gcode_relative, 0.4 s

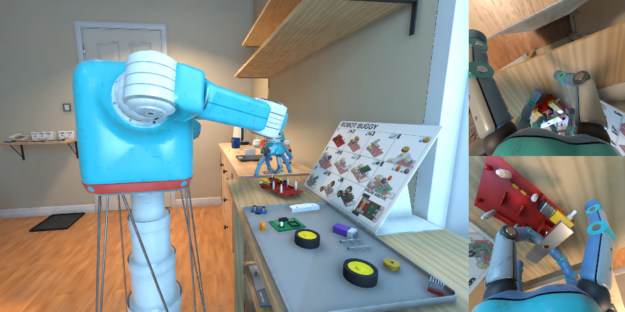R 470 105 874, 2 0 -100, -7 100 0, 18, tips 0 -17 110, 75 0 122, 0 15 110, -75 0 122. L 541 241 910, 0 0 -100, 96 28 0, 33, tips 0 23 123, 95 0 109, 0 -23 123, -100 0 105. Base. Camera 63 -761 1111, 27 95 -17, 96 -27 -1

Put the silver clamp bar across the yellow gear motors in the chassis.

T1 G91 G1 X-0.8 Y-0.7 Z-1.3 A0.0 B0.3 C0.9 S3.0
T2 G91 G1 X0.0 Y0.0 Z0.0 A0.0 B0.0 C0.0 S32.6
